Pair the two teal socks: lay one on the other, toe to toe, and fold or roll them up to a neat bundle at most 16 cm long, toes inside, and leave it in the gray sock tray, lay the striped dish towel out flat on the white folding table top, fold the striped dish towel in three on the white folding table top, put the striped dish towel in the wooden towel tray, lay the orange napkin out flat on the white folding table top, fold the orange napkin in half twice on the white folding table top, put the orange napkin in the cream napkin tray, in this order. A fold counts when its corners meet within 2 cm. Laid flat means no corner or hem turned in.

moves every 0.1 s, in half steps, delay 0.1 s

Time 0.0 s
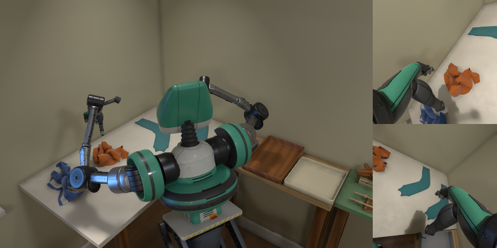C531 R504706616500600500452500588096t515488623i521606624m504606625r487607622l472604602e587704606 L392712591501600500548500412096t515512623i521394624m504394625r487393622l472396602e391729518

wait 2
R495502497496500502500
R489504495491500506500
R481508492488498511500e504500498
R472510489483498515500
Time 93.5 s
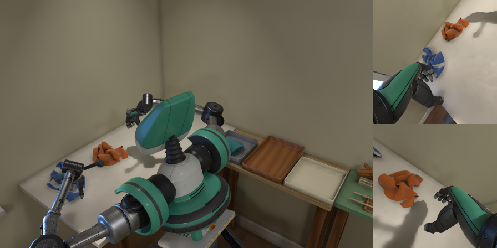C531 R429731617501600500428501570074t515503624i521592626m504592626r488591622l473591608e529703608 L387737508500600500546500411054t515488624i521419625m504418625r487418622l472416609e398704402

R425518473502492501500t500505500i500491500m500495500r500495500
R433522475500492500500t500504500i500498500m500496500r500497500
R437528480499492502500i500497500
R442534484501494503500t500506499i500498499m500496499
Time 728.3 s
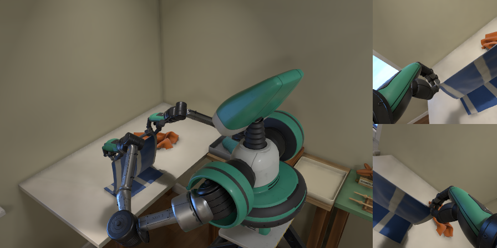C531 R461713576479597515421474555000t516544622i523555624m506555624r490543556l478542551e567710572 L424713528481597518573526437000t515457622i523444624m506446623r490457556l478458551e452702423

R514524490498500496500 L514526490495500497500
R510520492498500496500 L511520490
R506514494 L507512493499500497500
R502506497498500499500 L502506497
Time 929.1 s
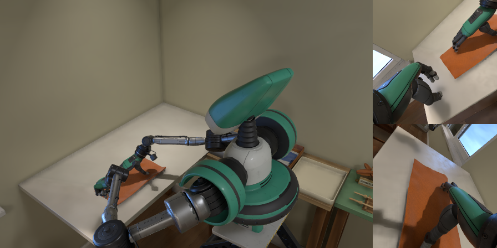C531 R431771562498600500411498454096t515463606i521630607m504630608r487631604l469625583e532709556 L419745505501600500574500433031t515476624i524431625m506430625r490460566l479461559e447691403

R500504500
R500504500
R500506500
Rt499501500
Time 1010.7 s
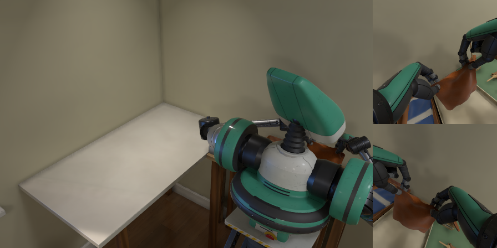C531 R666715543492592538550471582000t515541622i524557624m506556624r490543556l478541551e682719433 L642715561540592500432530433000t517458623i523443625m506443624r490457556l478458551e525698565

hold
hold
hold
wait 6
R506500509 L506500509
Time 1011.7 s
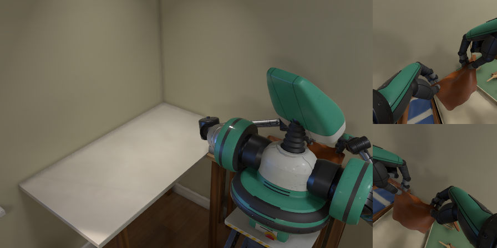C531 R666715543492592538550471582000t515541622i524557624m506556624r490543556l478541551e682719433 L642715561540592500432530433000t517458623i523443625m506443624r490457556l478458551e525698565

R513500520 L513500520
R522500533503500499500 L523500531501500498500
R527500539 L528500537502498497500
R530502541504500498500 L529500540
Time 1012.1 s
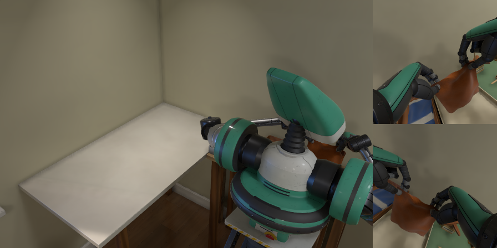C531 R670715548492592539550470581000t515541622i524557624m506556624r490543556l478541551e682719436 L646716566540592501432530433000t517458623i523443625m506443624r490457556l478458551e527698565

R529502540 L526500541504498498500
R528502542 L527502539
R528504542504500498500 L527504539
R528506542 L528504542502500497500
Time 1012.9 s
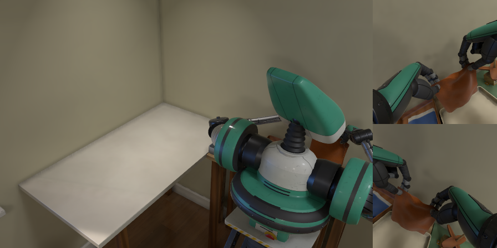C531 R682718567493591542549466580000t515541622i524556624m506556624r490543556l478541551e681717448 L659718584543590504434534433000t517458623i523443625m506443624r490457556l478458551e537699566

R523518531504502498500 L523518534502500497500
R516526523 L518524524502500497500
R511528517504500498500 L512528515504498498500
R508526510 L506528509504498498500
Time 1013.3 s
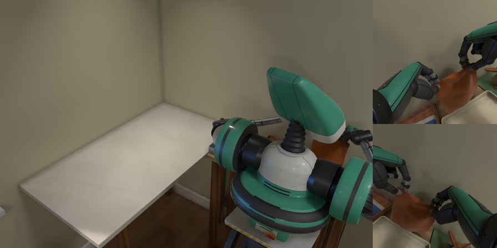C531 R687723574495590544549464579000t515541622i524556624m506556624r490543556l478541551e679717452 L663723591544589505435536433000t517458623i523443625m506443624r490457556l478458551e542701565

R504522505503502499500 L504522505
R502512501 L502512501
L500504500
hold
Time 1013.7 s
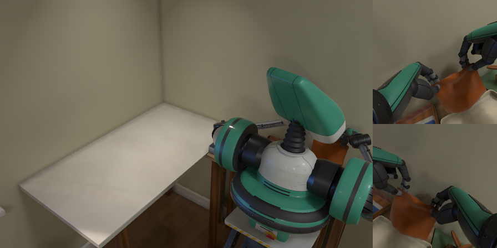C531 R688727575496589545549463578000t515541622i524556624m506556624r490543556l478541551e677718452 L664727592545589507436538433000t517458623i523443625m506443624r490457556l478458551e542703564

hold
R500500500
hold
hold
hold
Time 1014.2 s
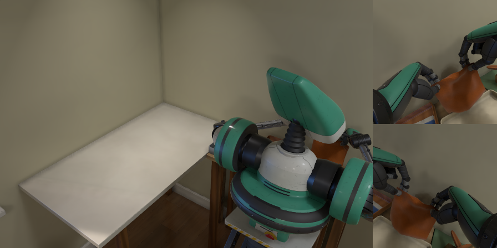C531 R688727575496589545550463578000t515541622i524556624m506556624r490543556l478541551e677718452 L664727592545589507436538433000t517458623i523443625m506443624r490457556l478458551e542703564

R497502493 L496502495
R493508486 L492508490
R489512481 L488512482
R485514479500498500500 L485512479
R482512476 L484512477e479504499
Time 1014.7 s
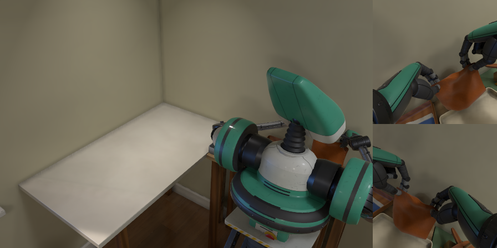C531 R686729572496589545549463578000t515541622i524556624m506556624r490543556l478541551e677720448 L662729589545589507436538433000t517458623i523443625m506443624r490457556l478458551e540705563

R481510474e503508473 L482512476
R481510474 L480510475498500499500
R480510475 L479510474
R480510475 L480510475500500500500
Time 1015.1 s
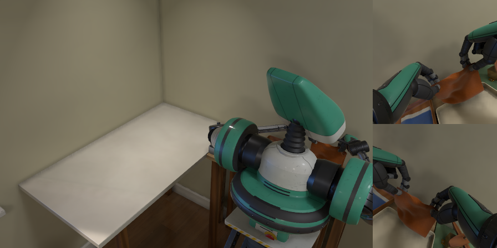C531 R682731567496589545549462579000t515541622i524556624m506556624r490543556l478541551e677722444 L659731585546589507436538433000t517458623i523443625m506443624r490457556l478458551e536705563

R479512477 L482512476
R480514475 L482514476499500502500
R482514476497500501500 L482516476
R484514480 L485514479
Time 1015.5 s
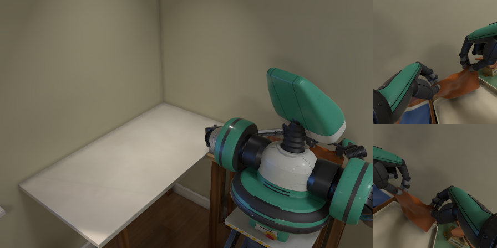C531 R678734562496589545549462579000t515541622i524556624m506556624r490543556l478541551e676724439 L655734580545589506436537433000t517458623i523443625m506443624r490457556l478458551e532707561

R485514483 L486514481499500502500
R490512486 L488512485
R492508490499498502500 L492510490
R496506495
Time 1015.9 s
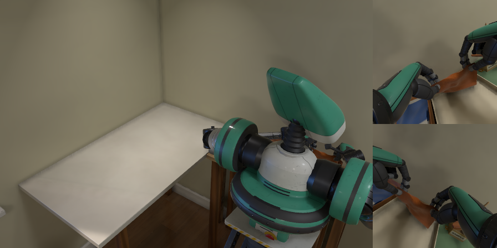C531 R675737558495590544549463579000t515541622i524556624m506556624r490543556l478541551e675726435 L651737575545589506436537432000t517458623i523443625m506443624r490457556l478458551e529709560

R499502497
hold
R500498500
hold
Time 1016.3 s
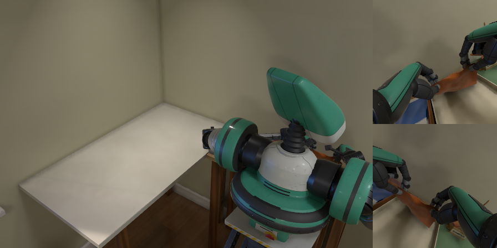C531 R675738557494590544549464580000t515541622i524556624m506556624r490543556l478541551e675726434 L651738575545589506436536432000t517458623i523443625m506443624r490457556l478458551e529709560

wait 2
R496502495 L494502494500502500500
R492506487 L492506487499502502500
R488510482498502499500 L486510484
R484514480 L484512480e484498499
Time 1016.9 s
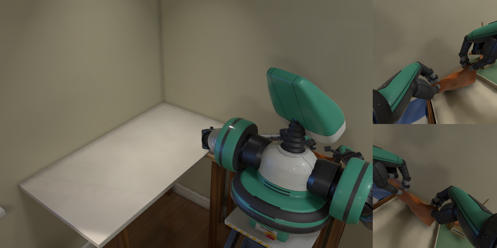C531 R673739555495590544549464579000t515541622i524556624m506556624r490543556l478541551e674727432 L650739573544590505435536433000t517458623i523443625m506443624r490457556l478458551e527709559

R483516479497500501500 L483514479499502502500
R483516479 L483514479
R486518481499500502500e500500481 L483516479496502502500
R486518481496500502500 L484518480
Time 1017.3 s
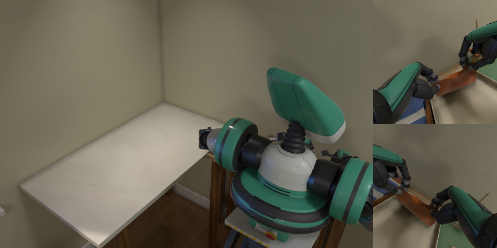C531 R670742551495590543549465580000t515541622i524556624m506556624r490543556l478541551e673728429 L646742569543590504434535433000t517458623i523443625m506443624r490457556l478458551e525709559

R486518481496498502500 L486520481498500503500
R486520481496498502500 L488520482498500503500
R486520481496498502500 L486520481497502505500
R486520481494498501500 L486520481497502505500
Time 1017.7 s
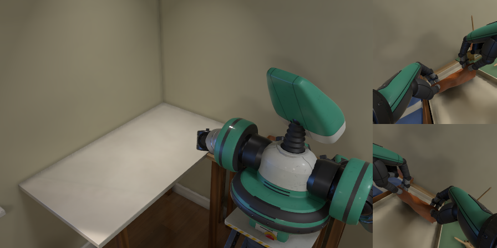C531 R667747547493591540549469581000t515541622i524556624m506556624r490543556l478541551e673728425 L643747564541591501433531433000t517458623i523443625m506443624r490457556l478458551e522710557

R486518484493498503500 L488520485497502505500
R489516488 L489518488495502504500
R492512490496500502500 L492514490
R495510492496500502500 L494508491498500503500
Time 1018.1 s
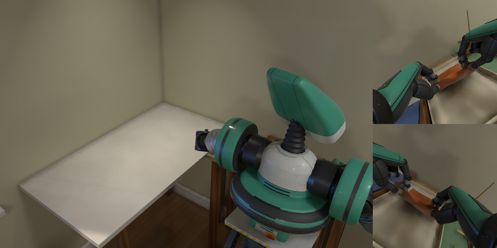C531 R664750544491593537549472583000t515541622i524556624m506556624r490543556l478541551e673729423 L641750562539592498431528433000t517458623i523443625m506443624r490457556l478458551e520710557

R498506496 L498504496
R498502499
hold
hold
hold
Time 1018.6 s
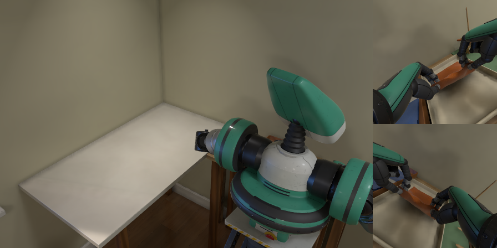C531 R664751543490593535549473583000t515541622i524556624m506556624r490543556l478541551e672729422 L640751561537593498431526433000t517458623i523443625m506443624r490457556l478458551e520711557

hold
L498498499
hold
L500498500
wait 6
R499502497 L498502496
R496506495497498501500 L496506495499502502500
R493510493496498502500 L493510493498502503500
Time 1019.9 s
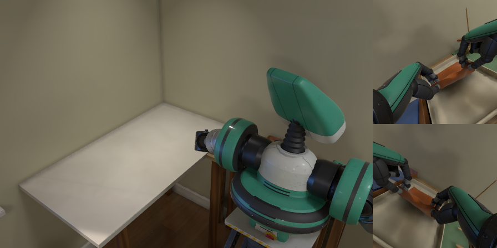C531 R664752543490593535549473583000t515541622i524556624m506556624r490543556l478541551e672729422 L640751561537593498431526433000t517458623i523443625m506443624r490457556l478458551e520711557

R494512491496498502500 L491512492498500503500
R492512490496498502500 L490514489498500503500
R492512490496498502500 L490514489498502503500
R492514490496498502500 L490516489497502505500
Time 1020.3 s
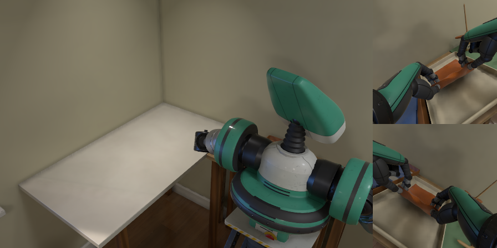C531 R662754541488594533548477585000t515541622i524556624m506556624r490543556l478541551e672729421 L638754559535593496430524433000t517458623i523443625m506443624r490457556l478458551e519711556

R492514490496498502500 L492516490
R492514490496498502500 L492514490496502502500
R492514490496498502500 L492512490495502504500
R492512490493498503500 L493512493497502505500
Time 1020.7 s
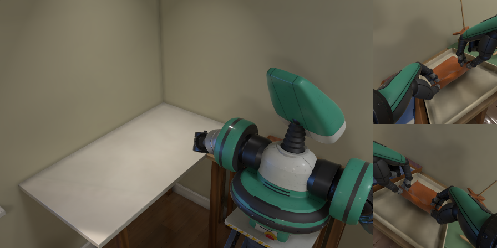C531 R660758539486595529547480586000t515541622i524556624m506556624r490543556l478541551e672729420 L636758556533594493428520433000t517458623i523443625m506443624r490457556l478458551e518711556

R494510491493498503500 L493510493497502505500
R494508494 L494508494
R496506495497500501500 L496506495498500503500
hold
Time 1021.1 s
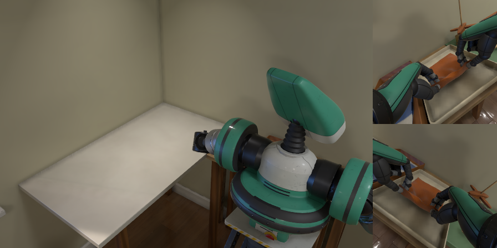C531 R659760537484595526546484587000t515541622i524556624m506556624r490543556l478541551e672728419 L635760555530595491427517434000t517458623i523443625m506443624r490457556l478458551e518711556

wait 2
R501500498t501507497i499497499m500497498r500500501l501500501 Lt499493497i499505498m500504498r500500501
R499500497499500502500t501496500i500504500m501505500r500499502l501498502 Lt499504500i500497500m500496500r500501504l501502502
R498500496t500484502i500513501m501514501r500499505l501499504 L501498498499500502500t498516502i501488501m500487501r500502508l500501504
R499498497496500502500t500480502i500515501m500516501r500498505l500499505 L499498497498500503500t498520502i501485501m500485501r500501505l500502505
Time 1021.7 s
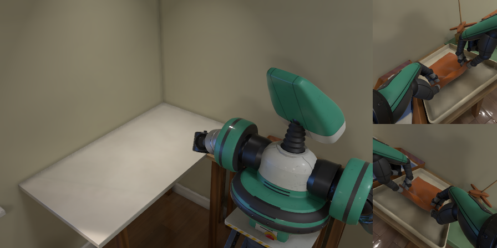C531 R658760536484595525547485587001t515541622i523557624m506557624r490543557l478541552e672728419 L635760554529595490427515434001t517459622i523443625m506443624r490458557l478459551e518711556

R498496496492498505500i500512501m500512501l500499504 L498496496494502506500l500501504
R496494495490496505500r500500502l500500502 L496494495492504509500i500494500r500500502l500500502e507484512
R494492494486496507500r500500502l500500502 L496492495490504512500l501500502
R494488494483496508500r500500502l501500502 L494488494490504512500r500500502
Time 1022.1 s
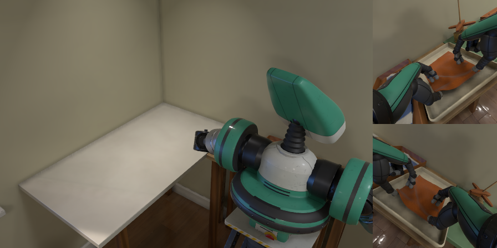C531 R658760535481596520546491588035t515522624i524572626m506572625r490541562l478539557e673728421 L634759553525596486425510434035t515478624i524428626m506428625r490459562l478461557e520710557

R496486495483496508500r500500502 L496486495489504514500r500500502l500500502
R497486498486494507500r500500502 L498486496490504512500l500500502
R497490498492496505500l500500501 L499490497493504507500
R498496499 L498496499498502503500r500501501
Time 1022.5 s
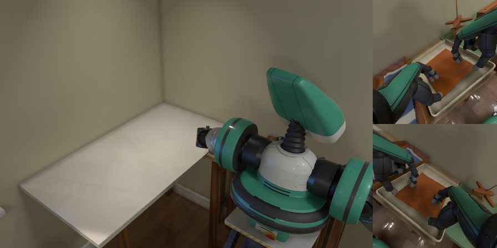C531 R657757534474596507543505590037t515521624i524573626m506573625r490541565l479539559e676726426 L633757552514596477423496436036t515479624i524427626m506428625r490459565l478461559e522707560

Rr500499501
hold
hold
Rt515505501i501510500m500505502r500500501
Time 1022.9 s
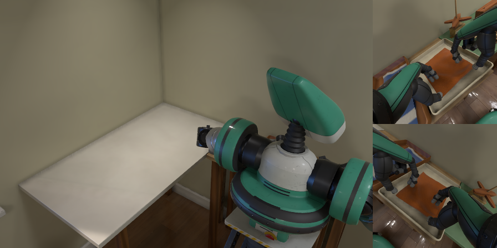C531 R656757534474596507542505590037t515521624i524573626m506573625r490540566l479539559e676726426 L633756552513596477423495437036t515479624i524427626m506428625r490460566l479461560e522707560

Rt540526493i502533496m500518503r500500517l500499506
Rt551547477i503553486m499553496r496527548l496508530
Rt537562461i502556474m498567482r493578546l487543544
Rt502562455i501538476m498556476r493598516l478575524
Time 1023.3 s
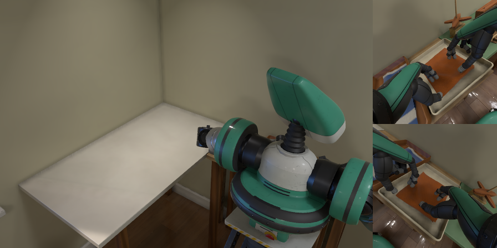C531 R656757534474596507542505590045t570563605i526624614m506622624r486565615l475548591e676726426 L633757552513596477423495437036t515479624i524427626m506428625r490460566l479461560e522707560

Ri500517485m499525484l484571499
Rt488516489i500504496m500510491r499533482l494538487
Rt497499502i497493507m499496503r500510492l500514490
Rt498485511i491463525m499463518r501480512l501498501
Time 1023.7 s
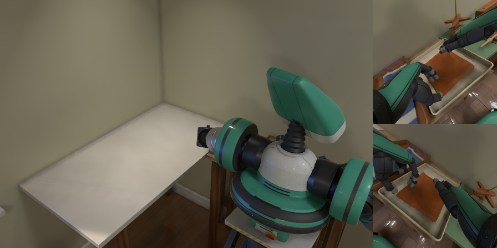C531 R656757534474596507542505590028t559602576i527641599m505649606r482640603l459616592e676726426 L633757552513596477423495437036t515479624i524427626m506428625r490460566l479461560e522707560

Rt489472513i490429528m500413507r504428513l507462513
Rt476460507i494422517m502406470r507404479l515426496
Rt468457495i499442502m502436453r506427453l516430468
Rt477470493i501472496r504470453l506461457
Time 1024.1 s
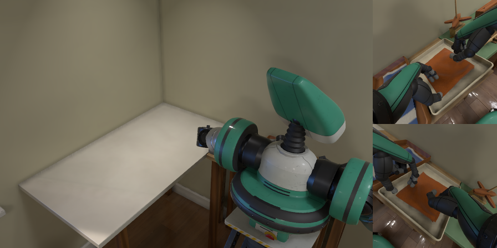C531 R656757534474596507542505590000t541569589i516566629m505553601r488553602l473561598e676726426 L633757552513596477423495437036t515479624i524427626m506428625r490460566l479461560e522707560

Rt486483494l504491472
Rt493497496i501496499m500499494r500500492l504500493
Rt497499498l501500497 L503498499t500502500i500498500m500497500
R505500496499498497500t498498499i500498499 L512492503496506500500t500508500i500492500m500492500
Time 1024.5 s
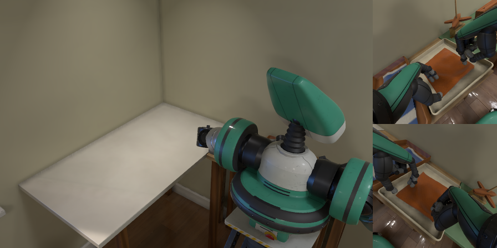C531 R656757534474596507542505590000t522546580i517550625m506544575r490540566l478538562e676726426 L633756552513596477423495437037t515479624i524427626m506427625r490460566l479461560e523707560

R513500492497494493500t499498500 L524486506492512502500t500510500i500490500m500490500
R516500486498492492500 L538484508489516502500
R517502485498492492500i500499500 L546488506489520502500
R513504487498494492500i500500501 L554492502489520502500
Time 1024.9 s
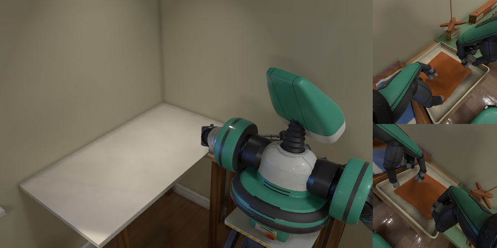C531 R659757532479598505539504592000t521544580i517548624m506543575r490540566l477539560e677724424 L639754553510595469417491445056t515488624i524418626m506418625r490460566l479461560e527706561

R508504491500496493500i500499500 L554496497489518502500
R505508492500496493500i500501500 L555500493489516502500
R505510492500496493500i500501500 L554500490489516502500
R504510493502496494500 L552500486490516501500
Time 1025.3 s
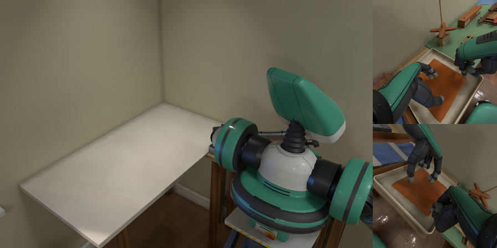C531 R661759529484599503536502593000t521544580i517547624m506543575r490540566l478539560e678723422 L651753552502592460411484458057t515489624i524417626m506417625r490460566l479461560e540707562

R503512495502498494500 L549502487493514500500e555498495
R502514497i500502501 L542512487493510500500
R501516498 L535520487494508498500
R503514499 L525522487496506500500
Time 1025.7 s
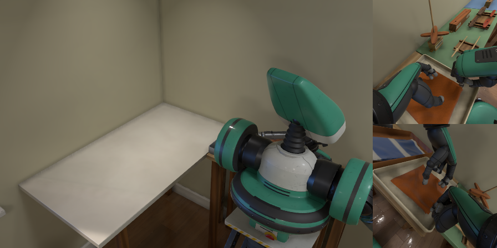C531 R662761529487599504534501594000t521544580i518546624m506543575r490540566l478539560e678723420 L660755548498589454407481468057t515489624i524417626m506417625r490460566l479461560e553707560

R500508500 L518518490498504499500
R500502500 L509510494500502500500
hold
R500500500
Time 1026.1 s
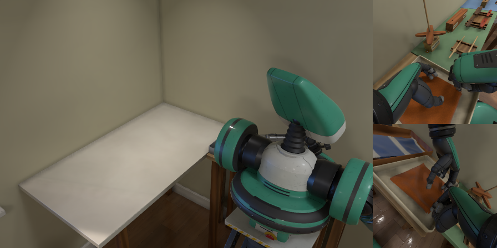C531 R662763529487599504534501594000t521544580i518548625m506543575r490540566l478539560e677724420 L664758547496588453406481471057t515489624i524417626m506417625r490460566l479461560e558709558

hold
hold
R500504500 L500504500
R500508500 L500508500
R499508497 L500508500
